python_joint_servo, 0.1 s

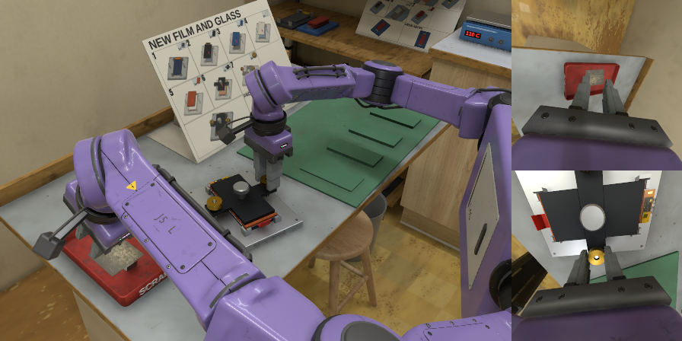R joints 84 32 109 95 -43 -135 -124, 509 -108 59, 0 0 -100, 82 -57 0, 29. L joints 118 43 72 77 -53 -78 -59, 672 236 159, 46 -20 -86, 79 -34 50, 26. Torso joints 680. Base. Camera 287 637 654, 25 -76 -59, -95 -31 0
right.servo_j([1.473, 0.561, 1.895, 1.660, -0.757, -2.353, -2.158])
right.gripper.move(0.029)
left.servo_j([2.061, 0.759, 1.251, 1.339, -0.924, -1.365, -1.036])
left.gripper.move(0.026)
torso.move(0.680)
base.move(0.000, 0.000, 0.000)

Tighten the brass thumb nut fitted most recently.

right.servo_j([1.552, 0.579, 1.796, 1.656, -0.762, -2.246, -1.764])
right.gripper.move(0.017)
left.servo_j([2.059, 0.759, 1.251, 1.338, -0.925, -1.364, -1.038])
